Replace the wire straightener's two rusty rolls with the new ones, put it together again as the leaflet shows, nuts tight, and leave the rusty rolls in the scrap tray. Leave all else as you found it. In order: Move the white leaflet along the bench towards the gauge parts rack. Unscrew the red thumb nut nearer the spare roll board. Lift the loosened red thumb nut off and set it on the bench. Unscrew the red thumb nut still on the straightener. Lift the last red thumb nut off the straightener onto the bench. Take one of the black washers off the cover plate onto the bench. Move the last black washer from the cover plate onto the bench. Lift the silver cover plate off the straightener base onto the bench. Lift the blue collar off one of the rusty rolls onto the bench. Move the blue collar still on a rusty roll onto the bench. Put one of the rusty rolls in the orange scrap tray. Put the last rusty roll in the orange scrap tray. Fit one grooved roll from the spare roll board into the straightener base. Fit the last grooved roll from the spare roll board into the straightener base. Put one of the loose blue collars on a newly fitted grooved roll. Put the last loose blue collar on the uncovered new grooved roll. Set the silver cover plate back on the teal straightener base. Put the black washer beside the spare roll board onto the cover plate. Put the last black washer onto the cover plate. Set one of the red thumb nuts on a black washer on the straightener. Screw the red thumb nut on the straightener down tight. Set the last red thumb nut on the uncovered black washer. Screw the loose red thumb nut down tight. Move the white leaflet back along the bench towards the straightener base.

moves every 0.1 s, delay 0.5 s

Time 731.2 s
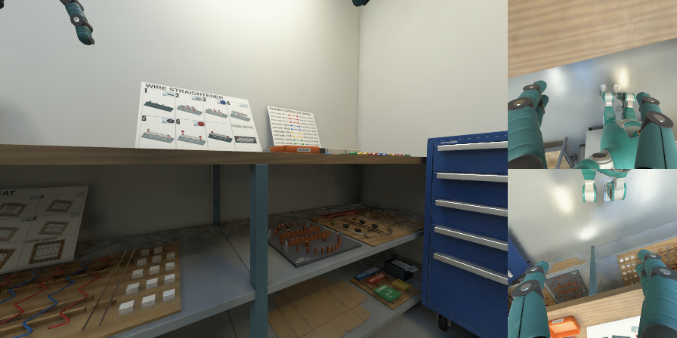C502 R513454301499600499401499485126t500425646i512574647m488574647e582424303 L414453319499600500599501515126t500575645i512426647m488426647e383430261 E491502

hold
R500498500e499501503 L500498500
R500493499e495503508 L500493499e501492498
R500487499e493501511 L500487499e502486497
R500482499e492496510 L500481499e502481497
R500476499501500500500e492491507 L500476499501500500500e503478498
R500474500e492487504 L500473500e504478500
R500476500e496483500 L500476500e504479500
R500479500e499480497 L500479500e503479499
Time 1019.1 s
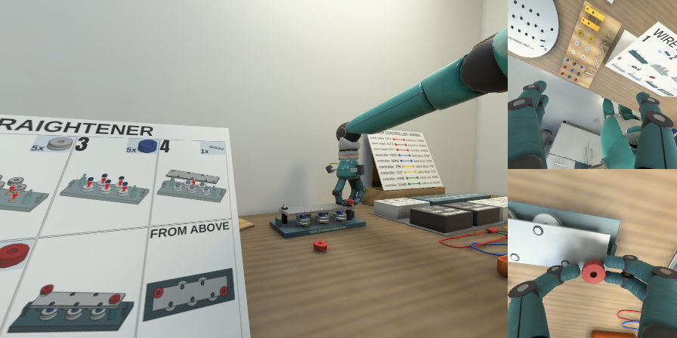C502 R576540391501600500573499568030t500476630i512523631m488522630e601464322 L384461254499600499575501566126t500575645i512426647m488426647e398436189 E459502

R500499500499439500500
R501501500499439500500
R500500501499440500500
R500500500500440500500
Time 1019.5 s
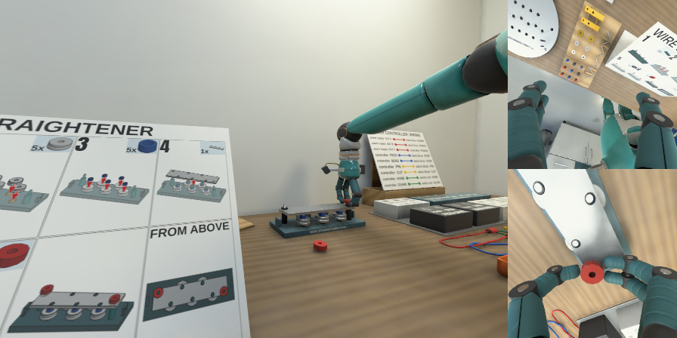C502 R577540391500600501482499598030t500476630i512523631m488523630e601464321 L384461254499600499575501566126t500575645i512426647m488426647e398436189 E459502

R500500500500439500500
R500500500499439500500
R500500500499440500500
R500500500499440500500
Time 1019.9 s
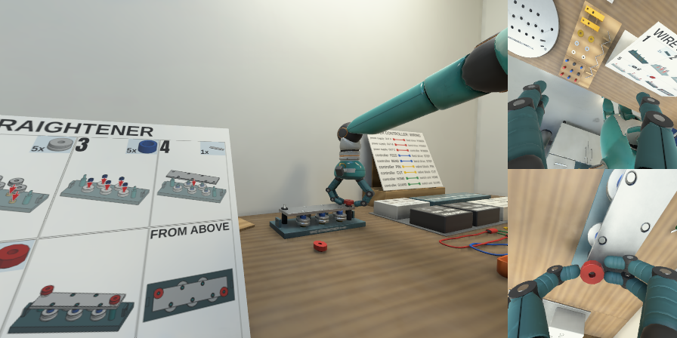C502 R577540391500600500418500557030t500476630i512523631m488523630e601464321 L384461254499600499575501566126t500575645i512426647m488426647e398436189 E459502

R500500500500440500500
R499500500500440500500
R500500500499439500500e497498501
R500500501499439500500
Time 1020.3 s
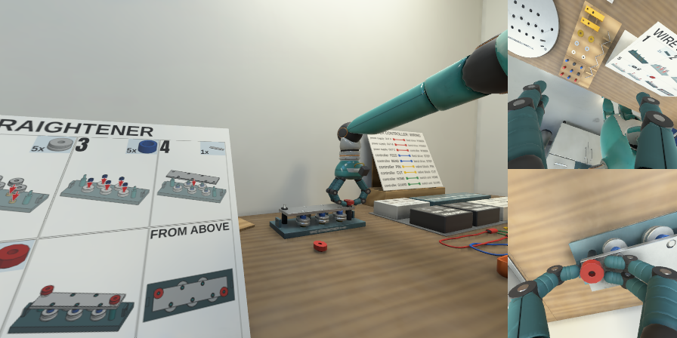C502 R577540391500600500404500471030t500476630i512523631m488523630e601465322 L384461254499600499575501566126t500575645i512426647m488426647e399436189 E459502

R499499501500444501500
R500501499500465500500
R500500500500487500500
hold
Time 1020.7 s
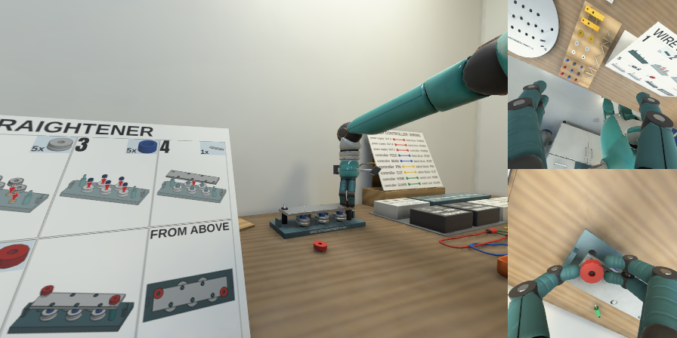C502 R577540390500600499464500407030t500476630i512523631m488523630e601465322 L384461254499600499575501566126t500575645i512426647m488426647e398436189 E459502

hold
R500500500500501500500t500505500i500495500m500496501
R500500500500502500500t500509500i500492500m500492501
R500500500500504500500t500506497i500495497m500496498
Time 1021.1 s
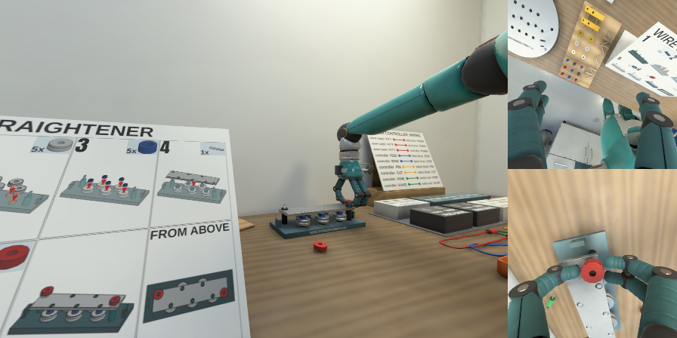C502 R577540391500600500517500401030t500476630i512523631m488523630e601465322 L384461254499600499575501566126t500575645i512426647m488426647e399436189 E459502

R500500499500509500500t500512493i500491495m500491495
R500500499500525500500t500518487i500486491m500486490
R500499499500542500500t500519488i500485492m500485492
R500499499500554500500t500520488i500483492m500485493
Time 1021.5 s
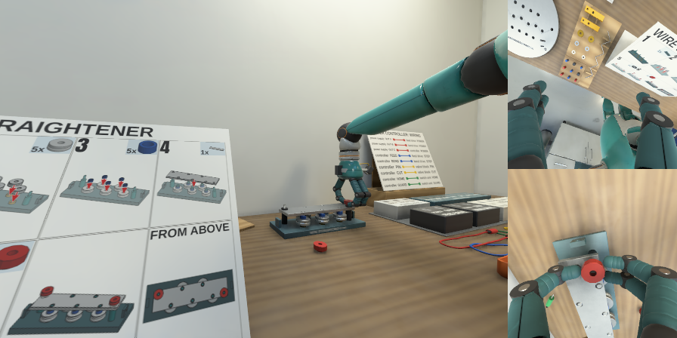C502 R577540391500600500515500401023t500479630i512519631m488519631e601465322 L384461254499600499575501566126t500575645i512426647m488426647e399436189 E459502

R500498498501559500500m500485493
R499498498501560500500
R499499499500561500500t500520487
R499499499500561500500
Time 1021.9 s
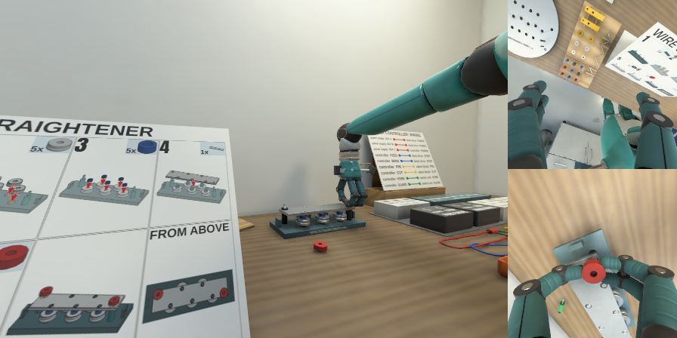C502 R577540391500600499480499402018t500482628i512517629m488517629e601465322 L384461254499600499575501566126t500575645i512426647m488426647e399436189 E459502

R499499499501561500500
R498499499501561500500e499496499
R498499499500561500500
R498499499500561500500
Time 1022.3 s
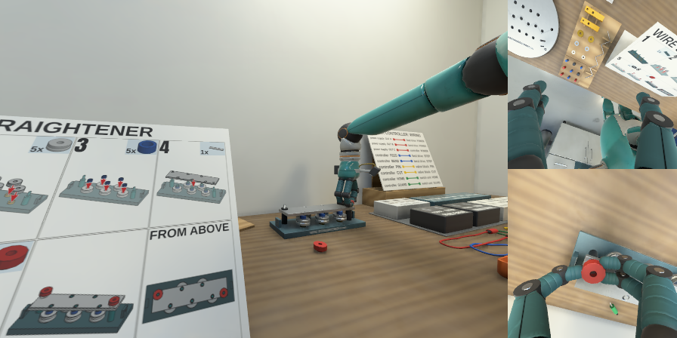C502 R577540391499600500412499453018t500482629i512517630m488516629e601465322 L384461254499600499575501566126t500575645i512426647m488426647e399436189 E459502

R498499499501561500500
R498499500501561500500
R498498500501559500500
R498498501501547500500
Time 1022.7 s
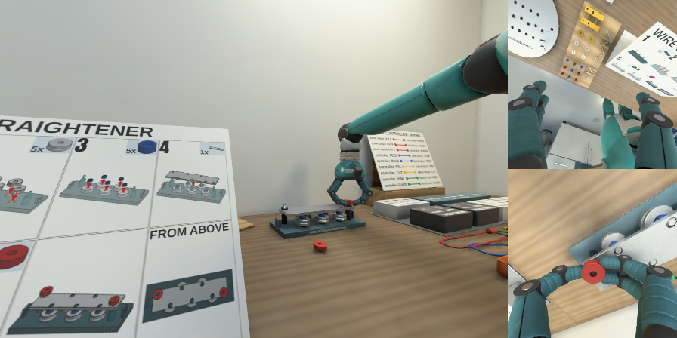C502 R577540391500600500413500549018t500482629i512517630m488516629e601464322 L384461254499600499575501566126t500575645i512426647m488426647e398436189 E459502

R498499501500535500500
R498499501500529500500
R498498501500527500500
R498498501501527500500
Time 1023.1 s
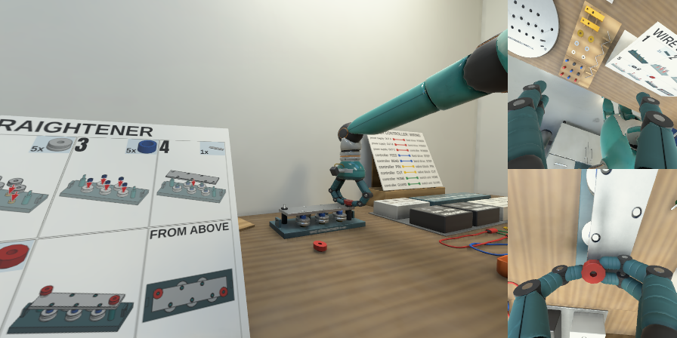C502 R577540390500600500473500596018t500482629i512517630m488516629e601464321 L384461254499600499575501566126t500575645i512426647m488426647e398436189 E459502

R498499501501527500500
R499499501500527500500
R499498501500527500500
R499498501500528500500e496497502
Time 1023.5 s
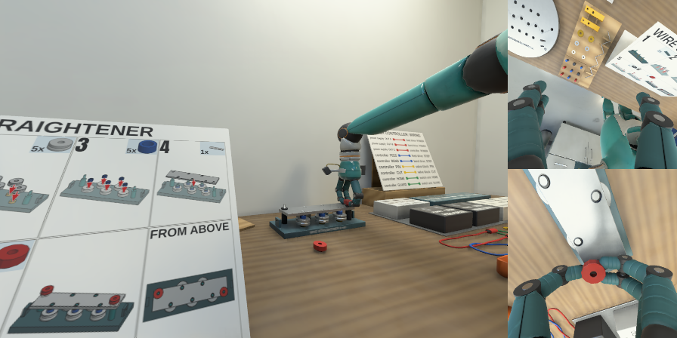C502 R577540390500600500523500597018t500482629i512517630m488516629e601465321 L384461254499600499575501566126t500575645i512426647m488426647e398436189 E459502

R499498501501528500500
R499498501501527500500
R499499501500527500500
R500499501500527500500
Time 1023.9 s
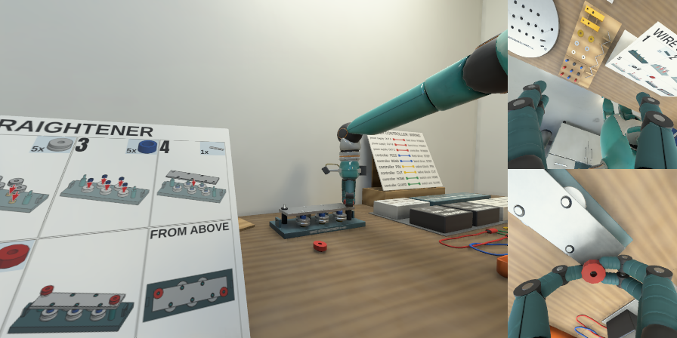C502 R577540390500600500559500581018t500482629i512517630m488516629e601465321 L384461254499600499575501566126t500575645i512426647m488426647e398436189 E459502

R500499501500526500500
R500499501500520499500
R500499500500514499500
R500499500500510500500
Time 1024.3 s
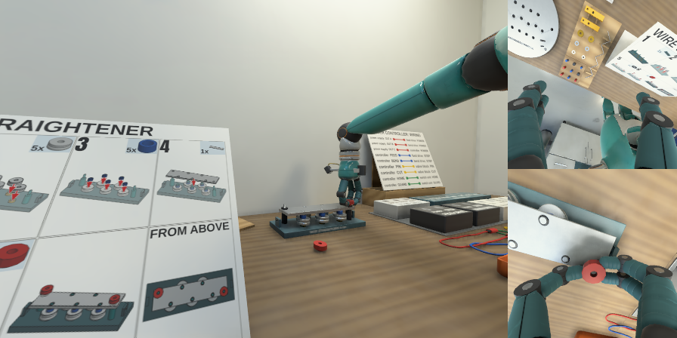C502 R576540390500600500583500555017t500482629i512517630m488517630e601464322 L384461254499600499575501566126t500575645i512426647m488426647e398436189 E459502

R500499500500509500500
R500499500500510500500
R500499500500510500500
R500499500500510500500
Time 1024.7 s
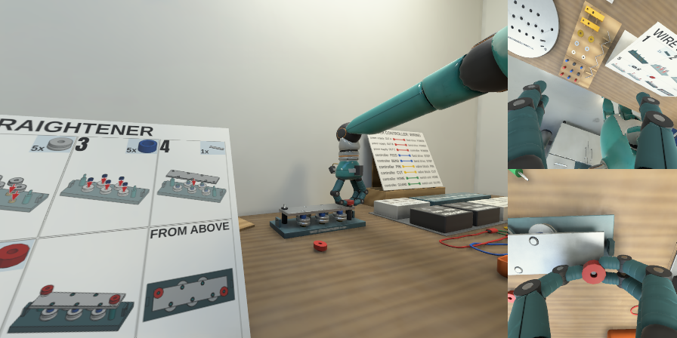C502 R576540391501600500596499529017t500482629i512516630m488517630e600464322 L384461254499600499575501566126t500575645i512426647m488426647e398436189 E459502

R500499500500510500500
R500500500500498500500
hold
hold
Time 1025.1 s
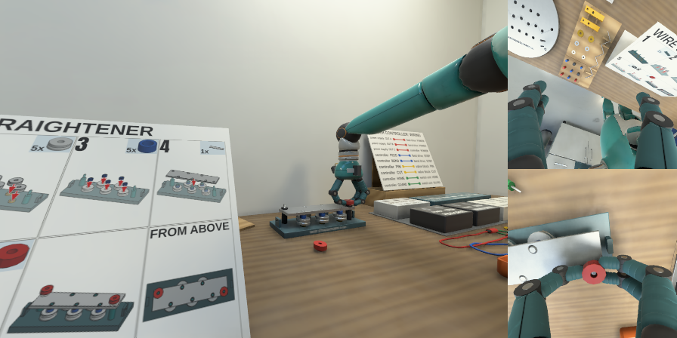C502 R576540391501600500599500516017t500482629i512516630m488517630e600464322 L384461254499600499575501566126t500575645i512426647m488426647e398436189 E459502

hold
hold
R500500500500500500500t500513492i500490495m500489495
R500499500t500503498i500497499m500497499
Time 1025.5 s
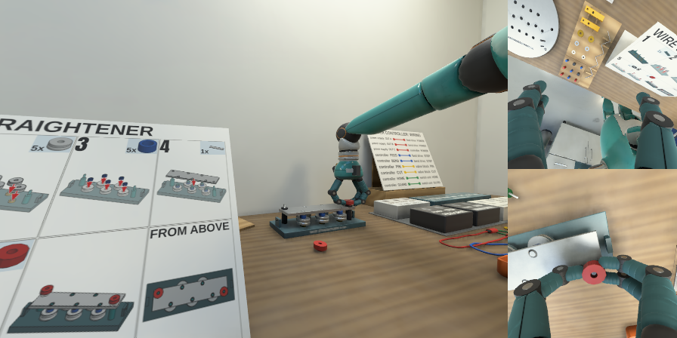C502 R576540391501600500599499515017t500482628i512516630m488517630e600464322 L384461254499600499575501566126t500575645i512426647m488426647e398436189 E459502

Rt500499500i500501500m500501500
Rt500498500i500502500m500502500
Rt500497500i500503500m500503500
Rt500495500i500505500m500504500
Rt500493500i500508500m500507500
Ri500507500
Rt500497501i500504500m500503500
Ri500501500
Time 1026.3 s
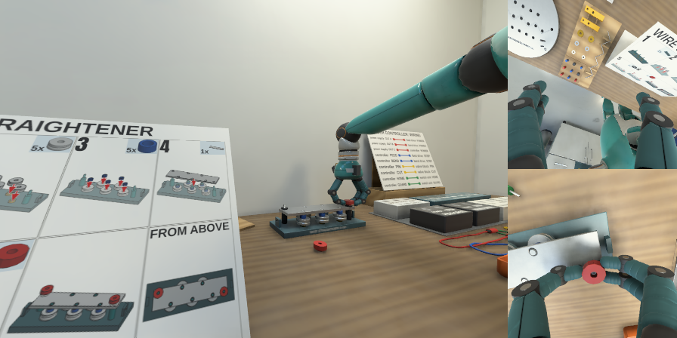C502 R576540391501600500599499515023t500479629i512519631m488520631e600464322 L384461254499600499575501566126t500575645i512426647m488426647e398436189 E459502

hold
R500498500
R500493499
R499482499
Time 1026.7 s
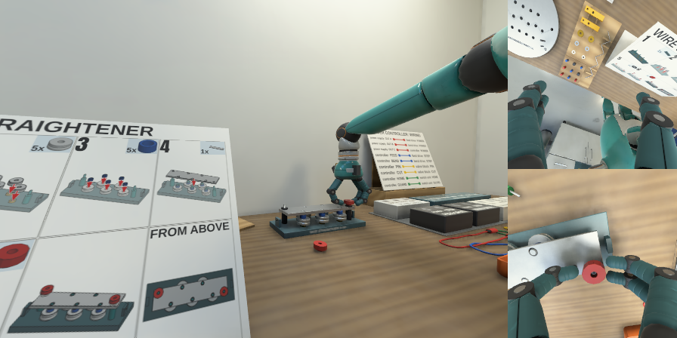C502 R576540391501600500599499515037t500472629i512526631m488527631e600464322 L384461254499600499575501566126t500575645i512426647m488426647e398436189 E459502

R497475497500495500500
R493479492500482500500
R488487487500467500500
R485494484499455500500
R485498483499448500500
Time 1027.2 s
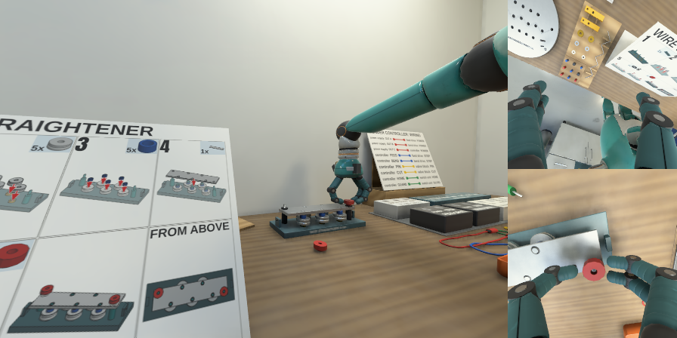C502 R576535390501600500599500515037t500472630i512526631m488527631e601463321 L384461254499600499575501566126t500575645i512426647m488426647e398436189 E459502

R484500483499446500500
R484500483499445500500
R483500483499445500500
R484500483499446500500
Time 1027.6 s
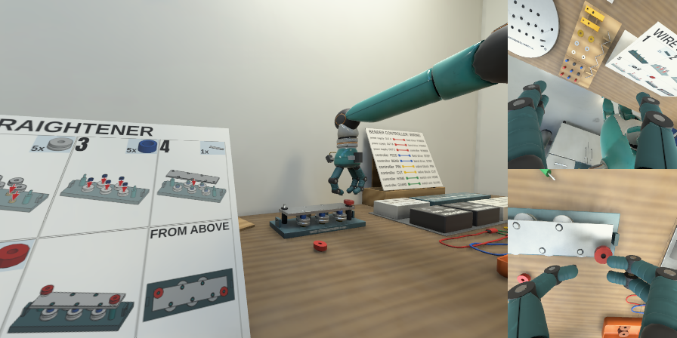C502 R572530385501600500583499556037t500472630i512526631m488527631e604461319 L384461254499600499575501566126t500575645i512426647m488426647e398436189 E459502

R484500482499446501500
R484500482499445501500
R484500483499445500500
R484500483499446500500
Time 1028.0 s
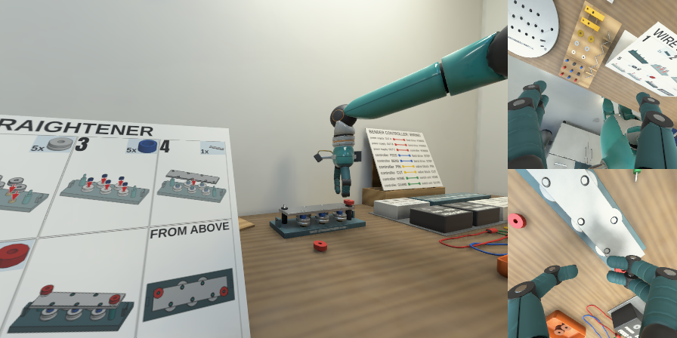C502 R565530378501600501516499599037t500472630i512526631m488527631e606460316 L384461254499600499575501566126t500575645i512426647m488426647e398436189 E459502

R484500483499446500500
R484500483499445500500
R484500483499445500500
R484501483499446500500
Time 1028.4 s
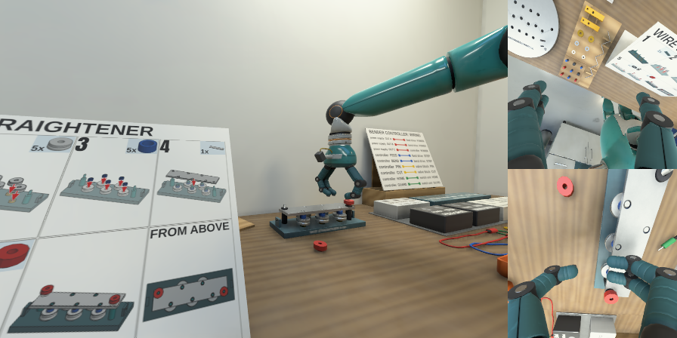C502 R558530370500600501439500579037t500472630i512526631m488527631e607459315 L384461254499600499575501566126t500575645i512426647m488426647e398436189 E459502

R484502483500446501500
R484503483499445501500
R485505483499445500500
R485508484500448500500
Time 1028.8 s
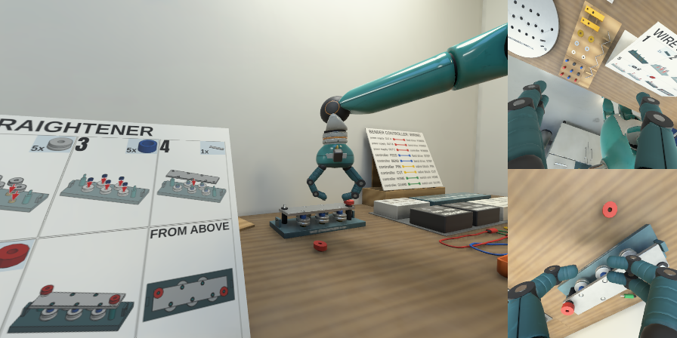C502 R551530363500600500400500510037t500472630i512526631m488527631e607459315 L384461254499600499575501566126t500575645i512426647m488426647e398436189 E459502

R485514485500457500500
R487520486500468500500
R490529489499483500500e491504508
R493533493
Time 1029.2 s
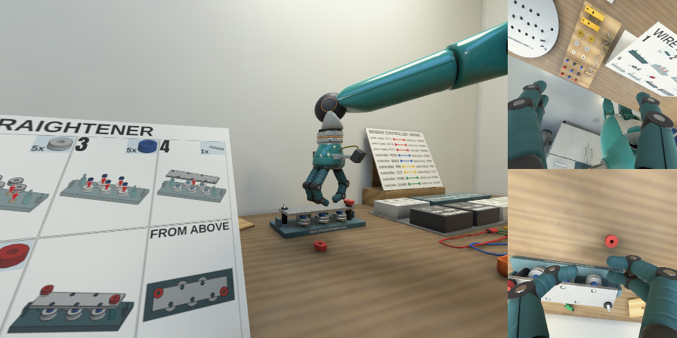C502 R544531355499600500425499434037t500472630i512526631m488527631e606459315 L384461254499600499575501566126t500575645i512426647m488426647e398436189 E459502

R496526497
R500517498
R501507500
R500502500
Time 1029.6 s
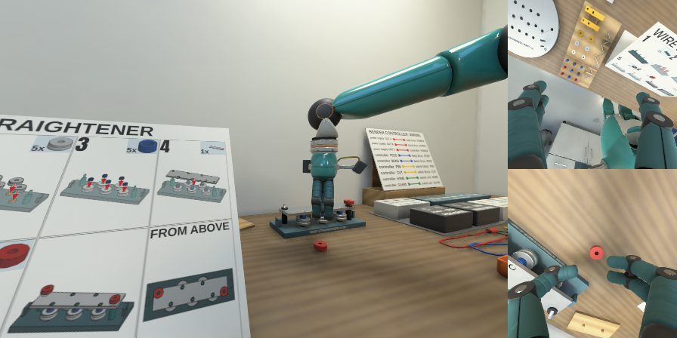C502 R539540349500600499464499407037t500472630i512526631m488527631e604461318 L384461254499600499575501566126t500575645i512426647m488426647e398436189 E459502

hold
hold
hold
R500505500
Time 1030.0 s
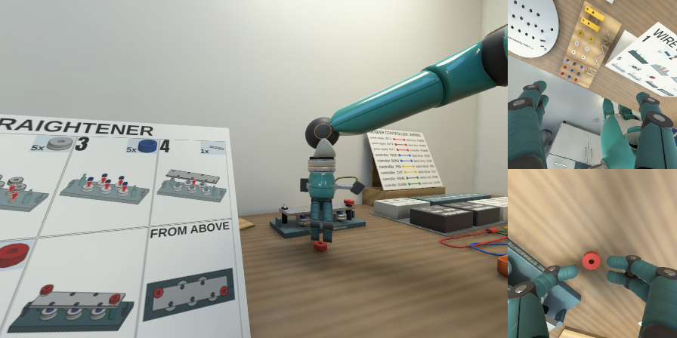C502 R538548349499600499464499407037t500472630i512526631m488527631e602462320 L384461254499600499575501566126t500575645i512426647m488426647e398436189 E459502

R500510501
R500514501
R499515501
R500511501
R500507500
hold
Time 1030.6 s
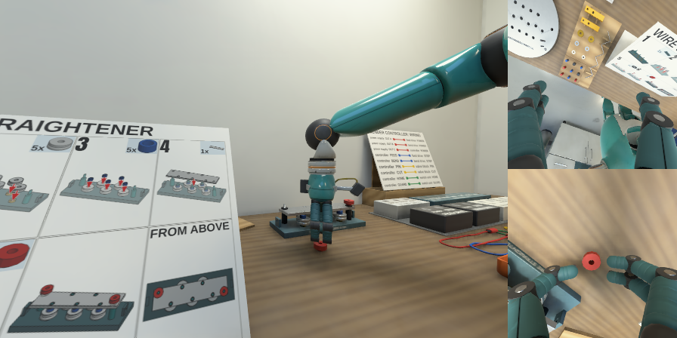C502 R538550349499600499464499407037t500472630i512526631m488527631e601463321 L384461254499600499575501566126t500575645i512426647m488426647e398436189 E459502

hold
hold
Rt500506500i500495500m500495500
hold
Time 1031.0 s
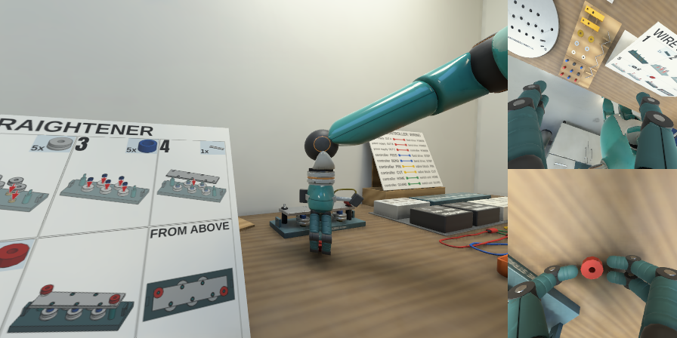C502 R538554349499600499464499407037t500472630i512526631m488527631e600464322 L384461254499600499575501566126t500575645i512426647m488426647e398436189 E459502

Ri500495500m500495500
Rt500502500i500495500m500495500
Rt500502500i500495500m500495500
Rt500502500i500495500m500495500
Rt500498500i500500499m500495500
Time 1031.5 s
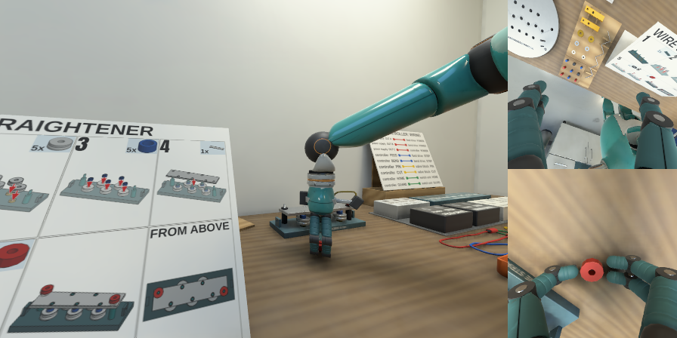C502 R537555349499600499464499407032t500475630i512524631m488524631e600464322 L384461254499600499575501566126t500575645i512426647m488426647e398436189 E459502

Rt500500498i500499499m500499499
Rt500504497i500497498m500499498
Ri500496499m500498499
Ri500497499m500498499
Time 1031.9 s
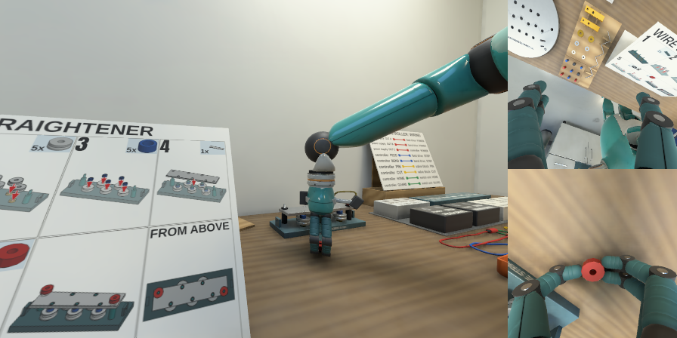C502 R537555349499600499464499407023t500479630i512519631m488519631e600464322 L384461254499600499575501566126t500575645i512426647m488426647e398436189 E459502

hold
R500496500
R500487500t500505499i500496499m500496499
R499473501
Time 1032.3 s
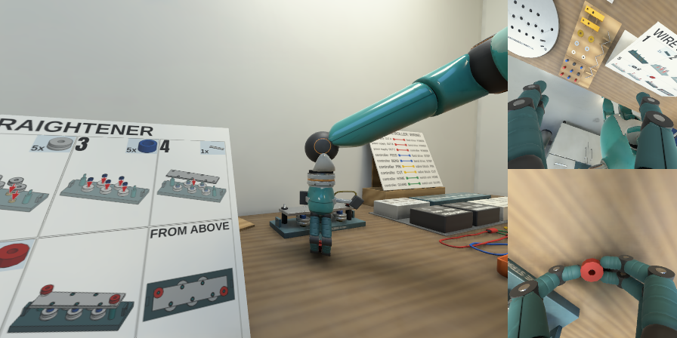C502 R537555349499600499464499407022t500479629i512518630m488517630e600464322 L384461254499600499575501566126t500575645i512426647m488426647e398436189 E459502

R498458502i500495499
R494456512500492500500i500495498m500496498
R486466526500478500500t500505498m500495498
R479481538500464499500t500506498i500494498
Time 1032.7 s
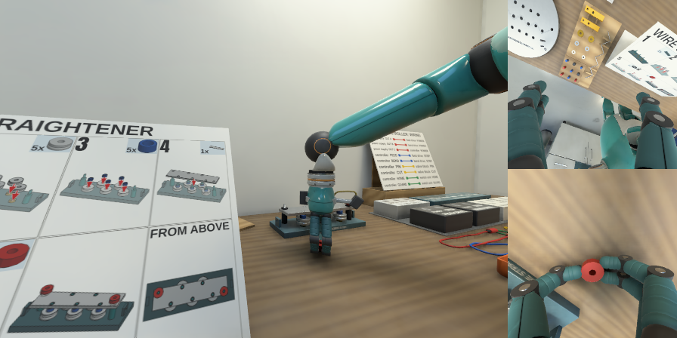C502 R537552349499600499464499407021t500479629i512517630m488517630e601464322 L384461254499600499575501566126t500575645i512426647m488426647e398436189 E459502

R475492545500454499500e465507524
R474499545500451500500t500507497i500494497m500495498e462508523
R475500542500452500500e462509520
R481501535500460499500
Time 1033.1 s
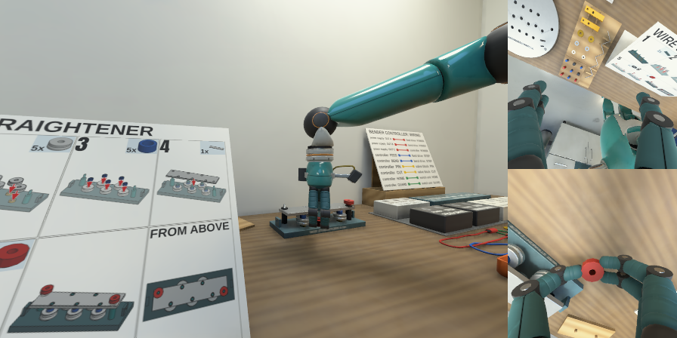C502 R536537353499600500472500404020t500479629i512517631m488517630e600461321 L384461254499600499575501566126t500575645i512426647m488426647e398436190 E459502

R486499525501472500500
R493501513501484500500
R498501505
R500500502
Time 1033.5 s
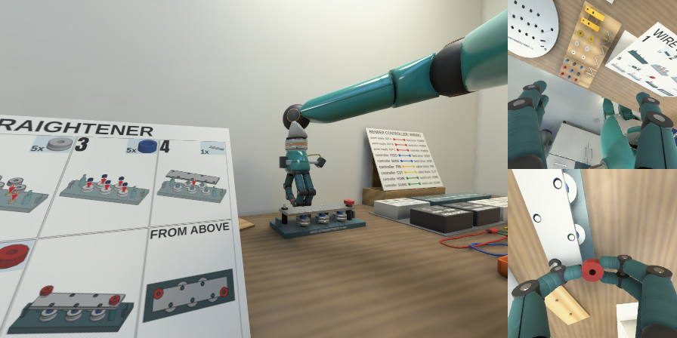C502 R525534371499600499537499407020t500480629i512517630m488516630e584465331 L384461255499600499575501566126t500575645i512426647m488426647e398436190 E459502

hold
hold
hold
hold
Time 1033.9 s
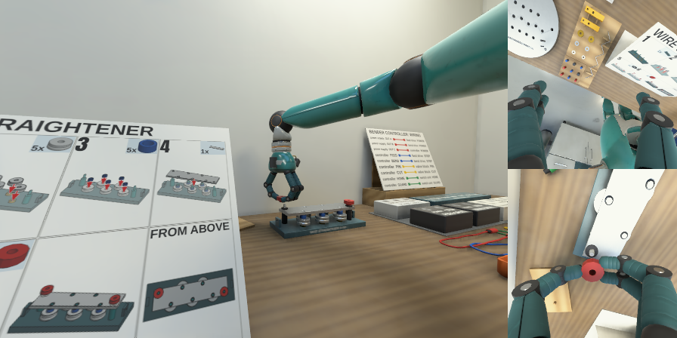C502 R520534380500600499568499427020t500480629i512516630m488516630e578467334 L384461254499600499575501566126t500575645i512426647m488426647e399436189 E459502

R502501500
R503502501
R504502502
R504502503
R504502502
R503503502
